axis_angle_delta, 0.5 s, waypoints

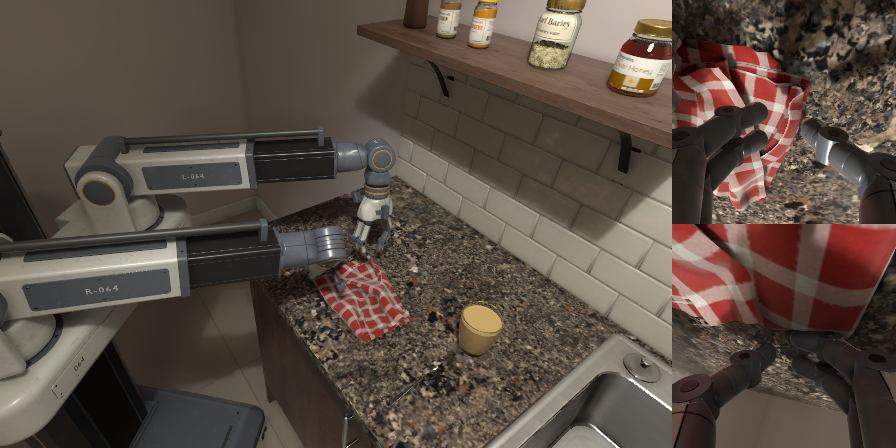R 490 254 25, -16 59 -79, -76 -59 -28, 10, tips 0 -14 146, 12 13 146, -12 13 146. L 606 298 64, 4 -18 -98, 71 69 -10, 24, tips 0 21 145, 12 -20 147, -12 -20 147. Camera 646 -485 744, -14 78 -61, 98 19 2

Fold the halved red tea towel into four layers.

right position: 0.0 -0.1 -0.3; rotation: -0.89 0.28 0.35 0.3; gripper: 1.6; thumb: 0.0 -0.1 0.0; index: 0.0 1.2 0.4; middle: 0.0 0.0 0.0
left position: -0.3 0.4 -1.3; rotation: -0.97 -0.17 0.15 28.6; gripper: 2.4; thumb: 0.0 0.0 0.0; index: 0.0 0.0 0.0; middle: 0.0 0.0 0.0
